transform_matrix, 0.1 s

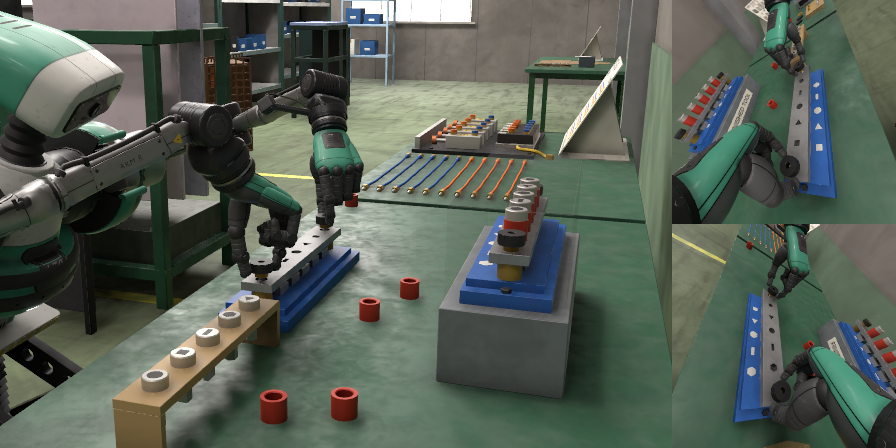R 536 -56 81, -2 -1 -100, 51 86 -2, 23, tips 14 20 124, 16 72 126, 7 44 70, -9 41 61, -21 40 56. L 548 208 84, -1 0 -100, -47 88 1, 21, tips 17 -21 124, 15 -71 125, 7 -44 65, -9 -41 58, -22 -39 53. Base. Camera 913 -1015 410, -26 93 -26, 96 28 0
right matrix: -0.863 0.505 -0.016 0.536 0.505 0.863 -0.012 -0.056 0.008 -0.019 -1.000 0.081; gripper: 0.023; thumb: 0.014 0.020 0.124; index: 0.016 0.072 0.126; middle: 0.007 0.044 0.070; ring: -0.009 0.041 0.061; little: -0.021 0.040 0.056
left matrix: -0.884 -0.467 -0.009 0.548 -0.468 0.884 0.003 0.208 0.007 0.007 -1.000 0.084; gripper: 0.021; thumb: 0.017 -0.021 0.124; index: 0.015 -0.071 0.125; middle: 0.007 -0.044 0.065; ring: -0.009 -0.041 0.058; little: -0.022 -0.039 0.053
base: 0.000 0.000 0.000

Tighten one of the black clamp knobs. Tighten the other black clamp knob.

right matrix: -0.999 0.049 -0.014 0.537 0.050 0.999 -0.007 -0.055 0.014 -0.008 -1.000 0.080; index: 0.015 0.073 0.126; middle: 0.006 0.044 0.073; ring: -0.009 0.041 0.062; little: -0.021 0.040 0.059
left matrix: -0.582 -0.813 -0.010 0.548 -0.813 0.583 -0.001 0.207 0.007 0.008 -1.000 0.083; gripper: 0.022; thumb: 0.016 -0.020 0.124; index: 0.015 -0.072 0.125; middle: 0.007 -0.044 0.071; ring: -0.009 -0.041 0.062; little: -0.022 -0.039 0.056
